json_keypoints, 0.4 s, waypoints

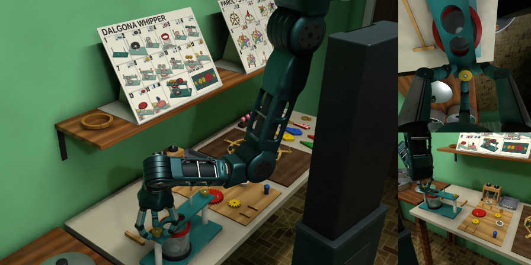R 239 306 942, 0 1 -100, -89 45 0, 36, tips 0 -26 153, 23 13 153, -23 13 152. Base. Camera -525 797 1698, 68 -57 -45, -64 -77 0
{"arm": {"points": [238.4, 305.5, 1061.6, 264.1, 293.7, 941.6, 213.7, 319.2, 941.6], "thumb": [0.0, -26.3, 152.5], "index": [23.0, 13.3, 152.7], "middle": [-23.2, 13.4, 152.4]}, "base": [0.0, 0.0, 0.000]}

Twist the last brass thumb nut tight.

{"arm": {"points": [239.1, 309.0, 1062.5, 267.3, 307.2, 942.5, 210.6, 311.0, 942.6], "thumb": [0.0, -25.6, 152.5], "index": [23.0, 12.9, 152.7], "middle": [-23.4, 13.3, 152.3]}}
